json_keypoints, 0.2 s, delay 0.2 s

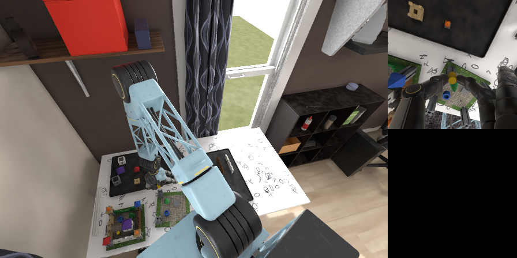R 539 14 125, 0 0 -100, -15 -99 1, 14, tips 0 -20 175, 30 108 170, 0 18 177, -30 107 171. Base. Camera 4 152 1163, 55 -43 -72, -62 -79 0
{"arm": {"points": [539.7, 14.1, 244.9, 541.7, 30.6, 124.8, 536.6, -3.5, 125.0], "thumb": [0.0, -20.2, 175.0], "index": [30.3, 108.3, 170.1], "middle": [0.0, 17.6, 177.4], "ring": [-30.3, 106.9, 171.0]}, "base": [0.0, 0.0, 0.000]}

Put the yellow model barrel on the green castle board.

{"arm": {"points": [461.8, 1.9, 242.6, 463.6, 11.7, 122.6, 458.4, -8.1, 122.7], "thumb": [0.0, -12.4, 172.1], "index": [30.3, 108.9, 169.7], "middle": [0.0, 5.2, 172.9], "ring": [-30.3, 106.6, 171.1]}, "base": [0.2, 0.0, 0.000]}
